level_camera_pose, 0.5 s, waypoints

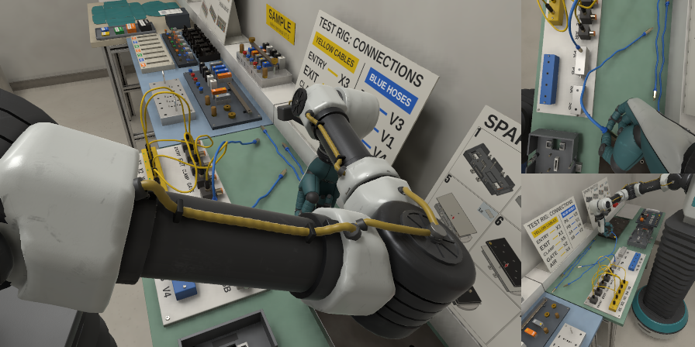R 69 493 439, -30 59 -75, -4 78 63, 0, tips 19 36 106, 19 55 108, 6 45 62, -10 43 56, -22 41 51. Base. Camera 1480, 0 64 77, 100 0 0
R517623360470559425496578563000t500500500i500500500m500500500r500500500l500500500 B500500500

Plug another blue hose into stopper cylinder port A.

R500626362444549433449544574000t502521486i504480485
